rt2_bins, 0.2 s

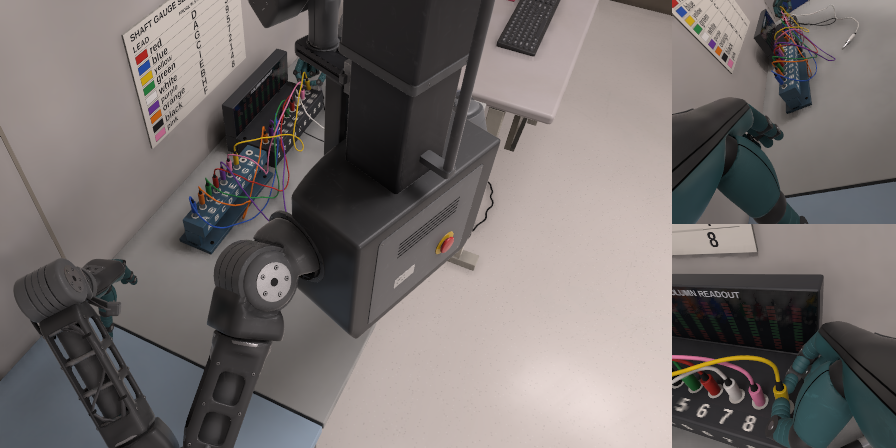R 644 -414 80, -31 54 -78, 93 35 -12, 2, tips 20 34 106, 19 57 108, 6 45 62, -10 43 56. L 255 397 228, -1 0 -100, -64 77 0, 96, tips 15 12 123, 21 -106 124, 4 -106 125, -13 -107 122. Base. Camera -414 559 1148, 45 -47 -76, -70 -71 3

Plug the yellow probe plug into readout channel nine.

0 128 128 128 128 128 128 255 128 128 128 128 128 128 128 128 128 128 128 128 128 128 128 128 128 128 0 128 128 128 128 128 128 128 128 128 128 128 128 128 128 128
